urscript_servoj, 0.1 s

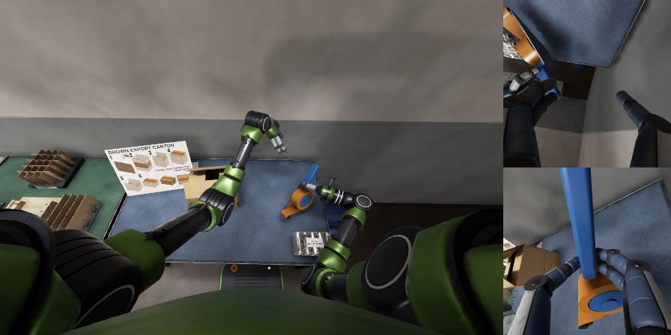R joints 40 -7 100 84 -102 56, 486 -279 213, 66 45 -61, 6 -83 -55, 16, tips 0 -16 144, 12 17 146, -12 17 147. L joints -25 33 80 9 -66 -140, 654 -152 330, -6 -57 -82, 100 0 -8, 87, tips 0 53 146, 12 -52 147, -12 -52 147. Torso joints 768. Base. Head 0 57. Camera 106 -4 960, 54 0 -84, 0 -100 0
servoj([0.6898, -0.1181, 1.7383, 1.4650, -1.7786, 0.9783]) # right
rq_move(223) # right
set_thumb([0.000, -0.016, 0.144]) # right
set_index([0.012, 0.017, 0.146]) # right
set_middle([-0.012, 0.017, 0.147]) # right
servoj([-0.4411, 0.5821, 1.3995, 0.1558, -1.1601, -2.4472]) # left
rq_move(79) # left
set_thumb([0.000, 0.053, 0.146]) # left
set_index([0.012, -0.052, 0.147]) # left
set_middle([-0.012, -0.052, 0.147]) # left
set_torso([0.768])
set_base([0.000, 0.000, 0.0000])
set_head([0.0001, 0.9962])

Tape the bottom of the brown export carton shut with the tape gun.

servoj([0.6913, -0.1167, 1.7397, 1.4653, -1.7799, 0.9851]) # right
rq_move(253) # right
set_thumb([0.000, 0.002, 0.136]) # right
set_index([0.012, 0.000, 0.139]) # right
set_middle([-0.012, -0.007, 0.136]) # right
servoj([-0.4421, 0.5827, 1.3984, 0.1555, -1.1589, -2.4466]) # left
rq_move(77) # left
set_middle([-0.012, -0.051, 0.147]) # left
set_base([-0.019, 0.049, 0.0151])
set_head([0.0031, 0.9963])
